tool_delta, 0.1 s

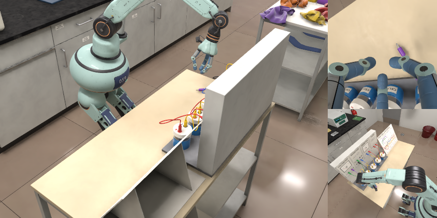R 194 852 1430, -31 94 -16, 95 31 0, 26, tips 0 -21 147, 18 11 147, -18 11 147. Base. Camera 984, 1 61 79, 100 -2 0

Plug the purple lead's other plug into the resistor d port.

R501506514501510513501t500500500i500500500m500500500
